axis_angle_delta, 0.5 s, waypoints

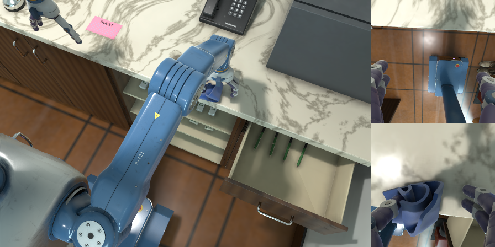R 658 -296 234, 1 -8 -100, 26 -96 8, 85, tips 0 -52 145, 12 51 146, -12 51 146. L 546 225 422, 0 0 -100, 0 -100 0, 126, tips 0 75 145, 12 -74 147, -12 -74 147. Camera 108 -401 1208, 36 15 -92, 40 -92 0

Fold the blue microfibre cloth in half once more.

right position: 0.1 0.3 0.7; rotation: -0.15 -0.82 0.55 0.1; gripper: 8.7; thumb: 0.0 -0.1 0.0; index: 0.0 0.0 0.0; middle: 0.0 0.0 0.0
left position: 0.0 0.0 0.0; rotation: 0.02 -1.00 0.01 0.1
